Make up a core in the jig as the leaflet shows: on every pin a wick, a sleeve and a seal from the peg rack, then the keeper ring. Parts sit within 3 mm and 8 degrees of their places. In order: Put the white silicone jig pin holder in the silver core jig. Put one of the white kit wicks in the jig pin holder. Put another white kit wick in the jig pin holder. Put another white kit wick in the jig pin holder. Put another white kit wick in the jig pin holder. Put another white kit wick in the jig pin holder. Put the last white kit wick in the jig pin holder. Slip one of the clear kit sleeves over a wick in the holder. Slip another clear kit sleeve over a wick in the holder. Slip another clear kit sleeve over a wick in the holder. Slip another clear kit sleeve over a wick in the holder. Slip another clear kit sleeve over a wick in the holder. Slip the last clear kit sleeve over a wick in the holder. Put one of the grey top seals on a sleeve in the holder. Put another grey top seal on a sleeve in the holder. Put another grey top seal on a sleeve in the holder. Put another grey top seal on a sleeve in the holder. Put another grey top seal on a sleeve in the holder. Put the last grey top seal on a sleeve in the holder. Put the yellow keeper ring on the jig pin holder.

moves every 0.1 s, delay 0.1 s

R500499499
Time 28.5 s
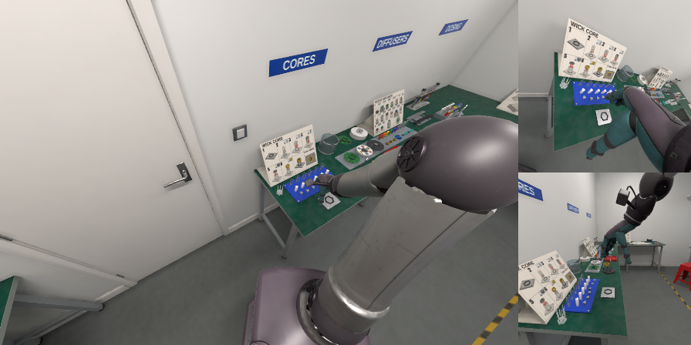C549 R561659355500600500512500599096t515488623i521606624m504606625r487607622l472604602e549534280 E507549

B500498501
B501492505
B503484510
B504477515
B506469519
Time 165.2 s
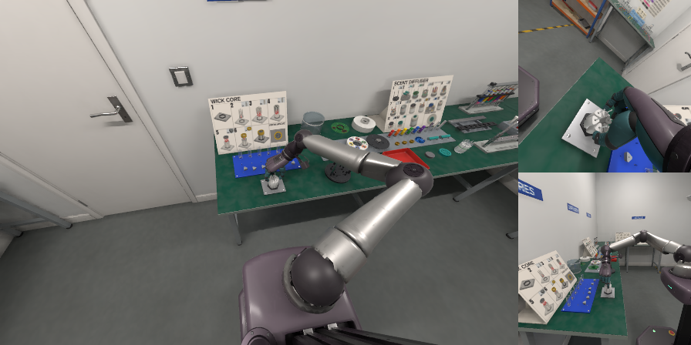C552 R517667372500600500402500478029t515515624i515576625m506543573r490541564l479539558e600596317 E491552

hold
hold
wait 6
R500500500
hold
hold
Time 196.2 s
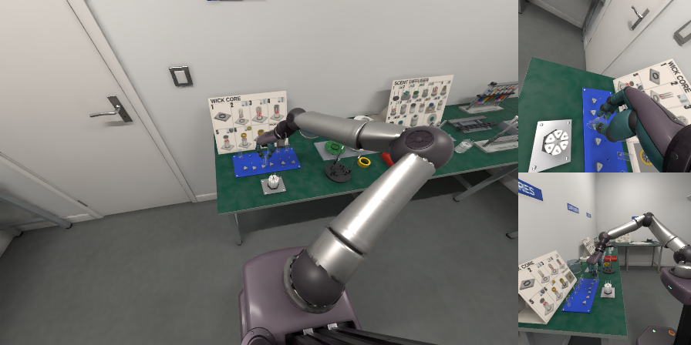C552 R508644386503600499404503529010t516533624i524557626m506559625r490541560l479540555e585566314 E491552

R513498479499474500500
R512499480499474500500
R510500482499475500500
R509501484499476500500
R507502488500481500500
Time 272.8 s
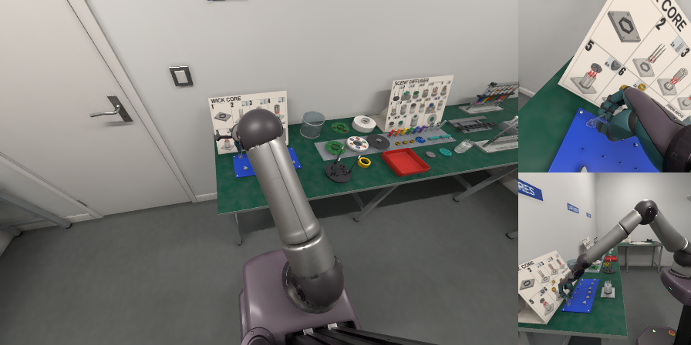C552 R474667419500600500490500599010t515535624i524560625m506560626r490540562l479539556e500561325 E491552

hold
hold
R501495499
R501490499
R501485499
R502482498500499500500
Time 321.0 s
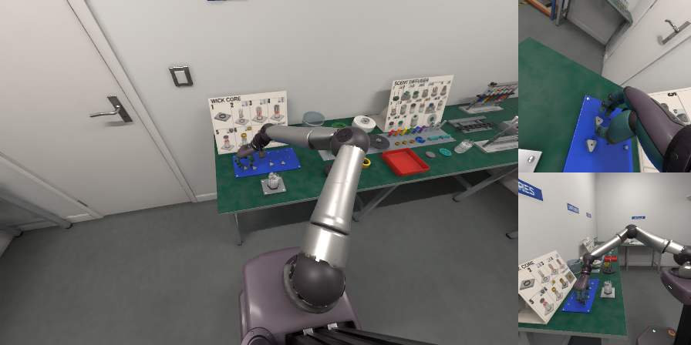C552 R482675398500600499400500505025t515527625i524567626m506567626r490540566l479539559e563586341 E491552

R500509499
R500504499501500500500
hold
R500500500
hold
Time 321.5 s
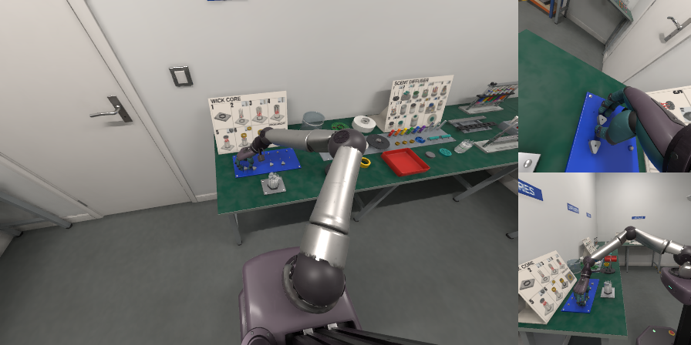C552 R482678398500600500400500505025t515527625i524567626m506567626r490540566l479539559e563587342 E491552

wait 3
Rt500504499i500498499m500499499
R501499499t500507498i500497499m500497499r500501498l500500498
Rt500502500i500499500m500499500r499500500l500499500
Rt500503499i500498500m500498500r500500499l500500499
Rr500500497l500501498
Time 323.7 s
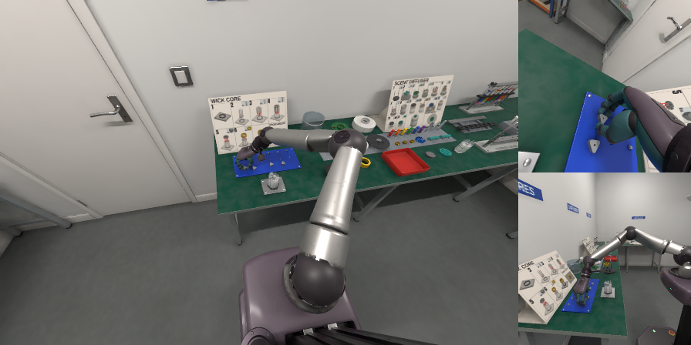C552 R482677398500600500400500505017t515533623i524563625m506565625r490541561l478541555e564587341 E491552

R504482496500487500500
R508480493500481501500
R513478489500477501500
R517477485500475501500
R522475481500475501500
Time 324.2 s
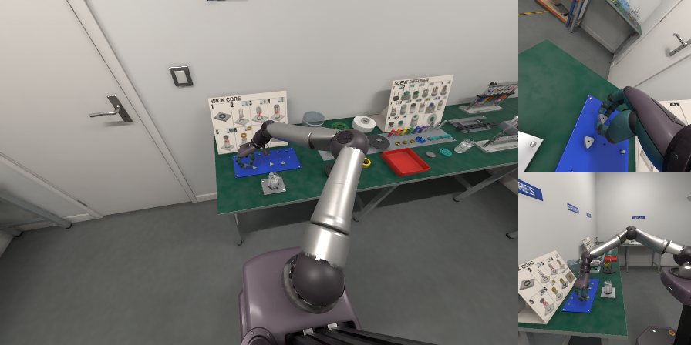C552 R485669396499600500401499484017t515533623i524563625m506565625r490541561l478541555e566587340 E491552

R526474478500475501500
R529475476499474501500
R530477473499474501500
R530479474499474501500
R529481474500474501500t500502500m500498500
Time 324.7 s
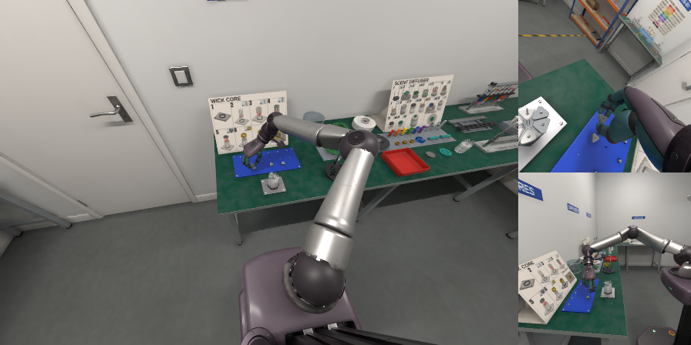C552 R495660387498600500413498451017t515533623i524563625m506565625r490541561l478541555e571584337 E491552

R528485476500474501500r500500499
R526488476499475500500i500499500
R525492477499475500500t500503500i500498500m500498499e507501496
R523495478499475500500
R523497478500474501500m500497499
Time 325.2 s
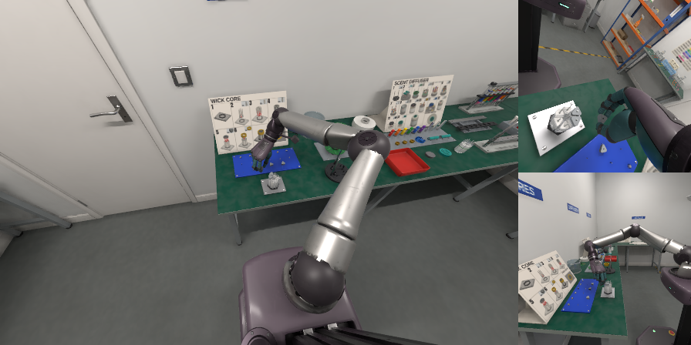C552 R505655378497600499435497424015t515533624i524563625m506564625r490541560l478541555e575583334 E491552

R522497479500475501500t501504499i499498500
R522497480500480501500
R520498483499487500500
R517501486t500504499
R513503488t500503499
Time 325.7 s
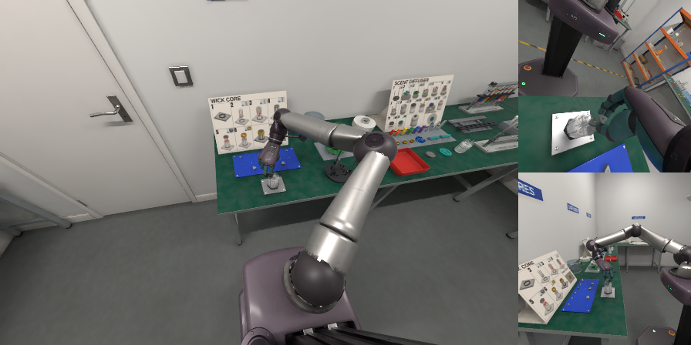C552 R514654370496600498458497409015t516533624i523562626m506564625r490541560l478541555e578582332 E491552

R508505492500499500500t500502499r500500501
R504505495i500499500m500498500l500499501
R501505498r500500502
Rt500505499i500499499r500500501
Rm500498499
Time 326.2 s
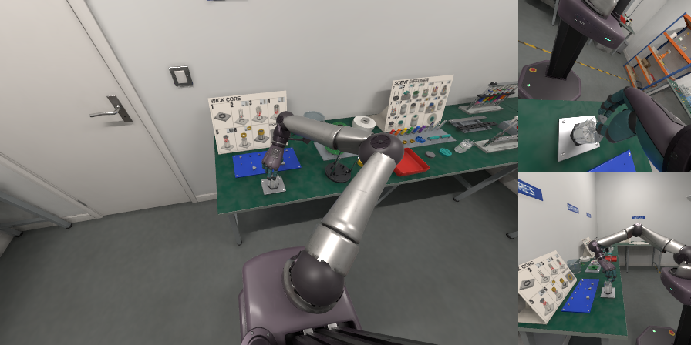C552 R516656368496600498460496408015t515533624i523562626m506563626r490541562l478540556e580582331 E491552

Rt500504499r500500499
hold
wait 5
R499500500
R499502500
R499504499
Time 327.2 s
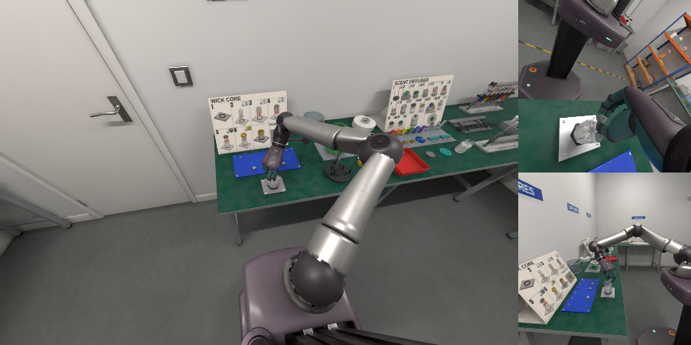C552 R516656368496600498460496409015t515533624i523562625m506564625r490541561l478540556e579582331 E491552

R500504499
R500503499
R500502499
R500502499
R500503499
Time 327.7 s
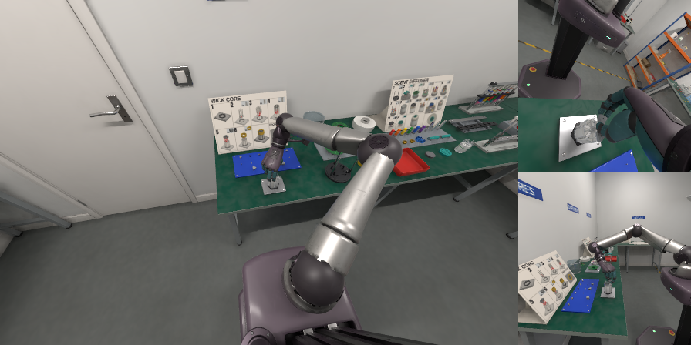C552 R516657368496600498460496409015t515533624i523562625m506564625r490541561l478540556e579583331 E491552

R500503499
R500503500500501501500
R501502500
R501502500
hold
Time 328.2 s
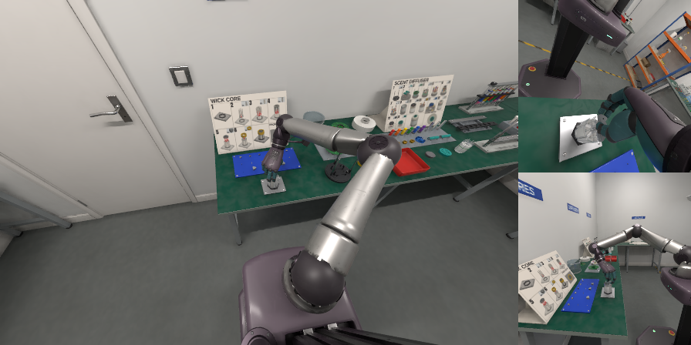C552 R516659368496600498459496409015t515533624i523562625m506563625r490541561l478540556e580584331 E491552

R500500499
hold
hold
hold
Rt499502499m500499499
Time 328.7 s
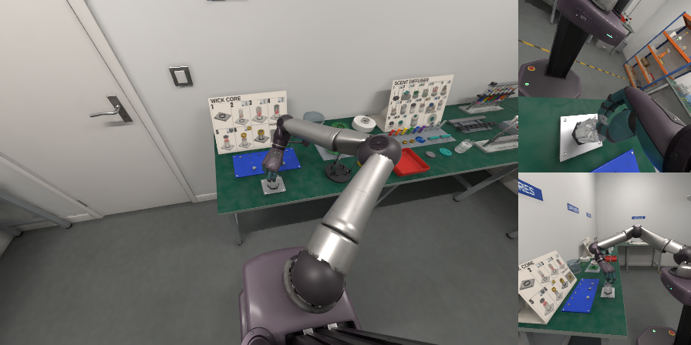C552 R516659368495600498459496409015t515533624i523562625m506564625r490541561l478540556e580584331 E491552

Rt499500500i500499500m500499500
Rt500498500i500502500m500502500
hold
Ri500502500
Rt500498500r500500501l500500501
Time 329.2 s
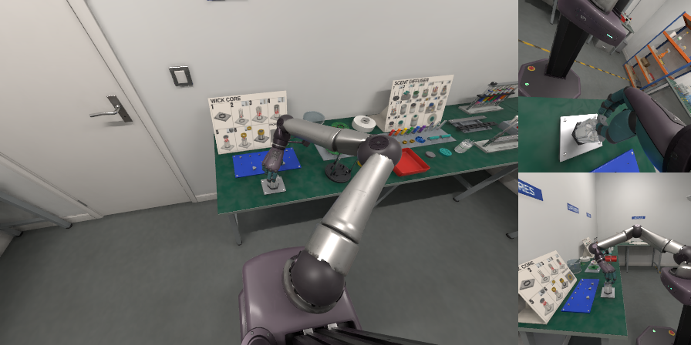C552 R516659368495600498459496409019t515531624i523564625m506565625r490541561l478540556e580584331 E491552

Rr500500502l500500502
R500499499t500498500i500501500r500499503l501499502
R500497499r500499503l501499502
R500495499r500500502l500500502
R500493499r500500502
R501493499l500500501
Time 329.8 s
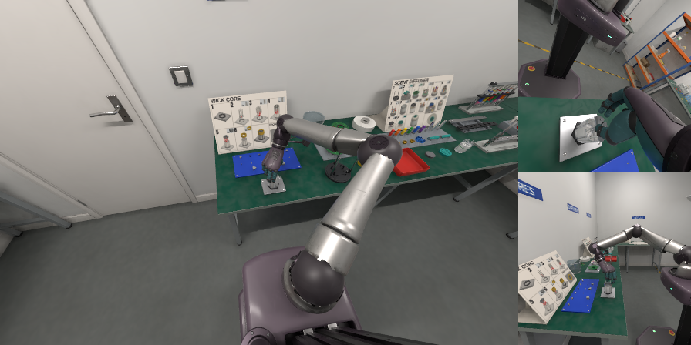C552 R516658368495600498459496409021t515529624i524565625m506566625r490540565l479539559e580583331 E491552

R501494499
hold
R500497499
hold
hold
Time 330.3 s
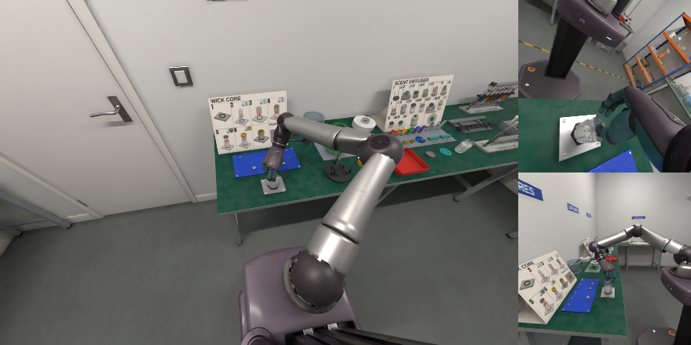C552 R517656368495600498459496409021t515529624i524565625m506566625r490540566l479539560e580583331 E491552

hold
R496498505500502500500t500498500i500502500m500501500
R491496511500504500500
R484495519500511499500
R480494524500518499500
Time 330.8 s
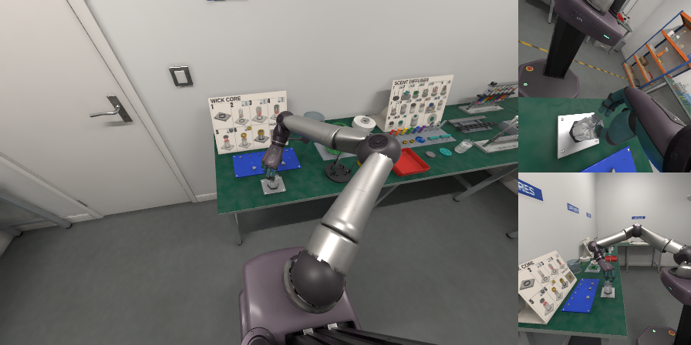C552 R514656372495600498455496411024t515527624i524567625m506566625r490540566l479539559e578583332 E491552

R478495527501523499500
R478497529501525499500e491505508
R478501530501526498500
R476506530500527499500
R474513531500527499500
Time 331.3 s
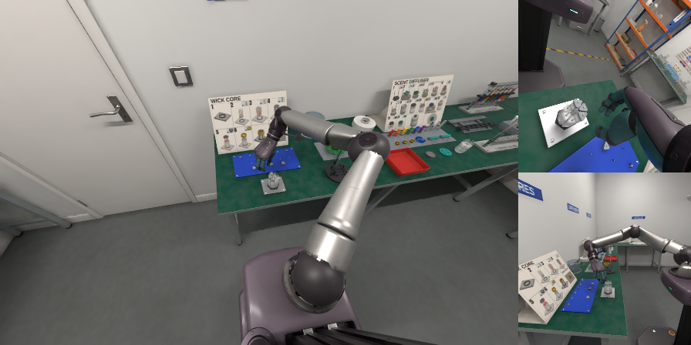C552 R505655383497600499428497430025t515527624i524567625m506567625r490540566l479539559e573584336 E491552

R473520531500527499500
R474526530501527498500
R477530527501527498500
R482531522501527499500
R487529517501525499500
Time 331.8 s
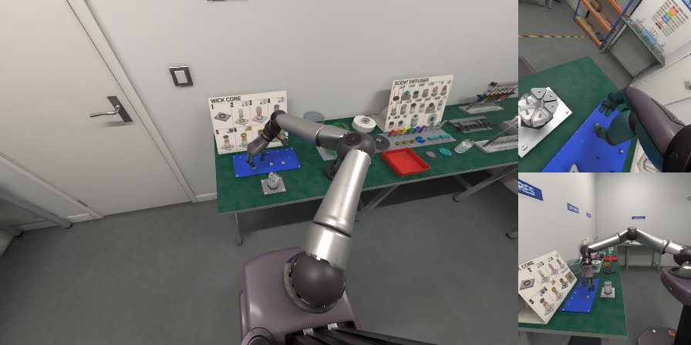C552 R496665395500600499408499461025t515527624i524567625m506567625r490540566l479539559e568589340 E491552

R492527511501518499500
R496526505
R498522502
R500517500
R500511500
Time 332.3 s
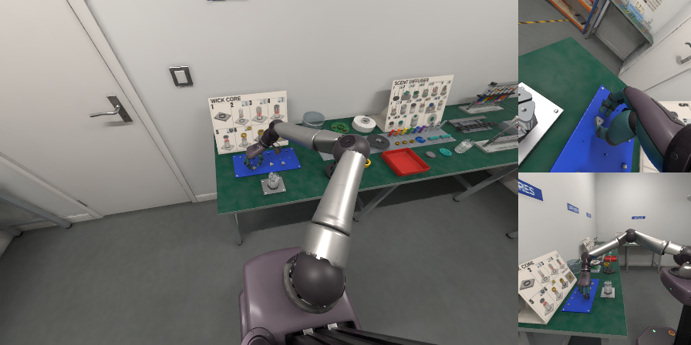C552 R494675398501600500403501476025t515527624i524567625m506567625r490540566l479539559e568592341 E491552

R500507499
R500504500
hold
hold
hold
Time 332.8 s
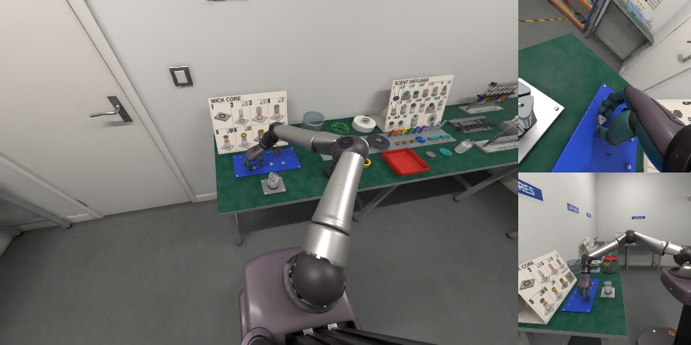C552 R494677398501600500403501476025t515527624i524567625m506567625r490540566l479539559e568593342 E491552

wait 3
R500500499t500504500i500496500m500496500
hold
R501500499i500496500m500496500
R501500499i500499500m500499499
Rt501504499i500499500m500498499r500501498l500501498
Rm500498499r500500497l501500497
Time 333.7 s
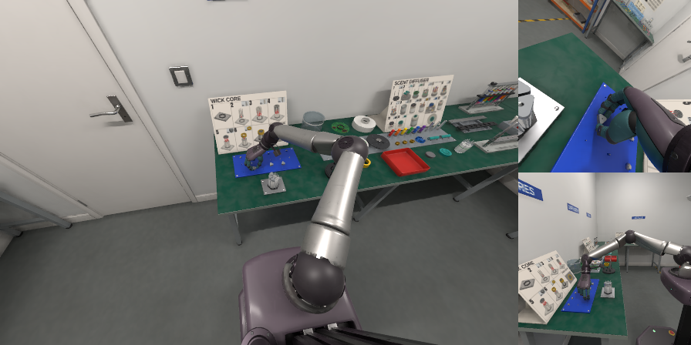C552 R494677398501600500403501476017t515530624i524563625m506562625r490540566l479539559e568593342 E491552

Rl501500497
Rt500502500r500500497l500500498
Ri500498500l500501498
Rr499501498
R500499499t500503499r499501498
